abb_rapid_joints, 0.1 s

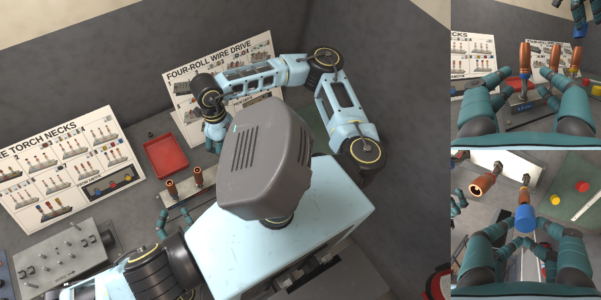R joints 89 27 -85 110 -76 102 -26, 341 -63 250, -25 -10 -96, 36 -93 1, 27, tips 19 -22 130, 19 22 131, -19 0 128, -19 -11 129. L joints 29 56 -121 112 -101 -91 -141, 290 151 120, 90 -38 22, -39 -92 0, 42, tips 19 29 131, 19 -30 132, -19 -29 131, -19 29 131. Torso joints 777. Base. Camera -88 165 1079, 45 -23 -86, -49 -87 -2
T_ROB_R: MoveAbsJ [88.6,27.4,-84.9,110.1,-76.0,102.2,-26.2], vmax, fine, tool0;
T_ROB_R: g_MoveTo 27.3;
T_ROB_R: Set_thumb [18.7,-21.8,130.3];
T_ROB_R: Set_index [18.6,21.7,130.7];
T_ROB_R: Set_middle [-18.6,0.5,127.7];
T_ROB_R: Set_ring [-18.6,-11.3,128.7];
T_ROB_L: MoveAbsJ [29.4,55.7,-120.7,112.1,-101.3,-91.3,-140.9], vmax, fine, tool0;
T_ROB_L: g_MoveTo 42.2;
T_ROB_L: Set_thumb [18.6,28.8,131.1];
T_ROB_L: Set_index [18.6,-29.6,131.5];
T_ROB_L: Set_middle [-18.6,-28.6,131.4];
T_ROB_L: Set_ring [-18.6,28.9,131.1];
Set_torso [777.4];
Set_base [0.0,0.0,0.0];

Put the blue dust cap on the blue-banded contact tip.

T_ROB_R: MoveAbsJ [89.2,15.8,-86.0,101.7,-75.7,98.5,-15.9], vmax, fine, tool0;
T_ROB_R: g_MoveTo 12.7;
T_ROB_R: Set_thumb [18.7,-12.3,127.8];
T_ROB_R: Set_index [18.6,5.2,125.5];
T_ROB_R: Set_middle [-18.6,-7.3,122.9];
T_ROB_R: Set_ring [-18.6,-3.3,124.9];
T_ROB_L: MoveAbsJ [29.2,55.4,-120.7,111.6,-101.3,-91.4,-140.7], vmax, fine, tool0;
T_ROB_L: g_MoveTo 41.9;
T_ROB_L: Set_index [18.6,-29.2,131.5];
T_ROB_L: Set_middle [-18.6,-28.4,131.1];
T_ROB_L: Set_ring [-18.6,29.2,131.1];
Set_torso [779.5];
Set_base [-0.1,0.0,0.0];
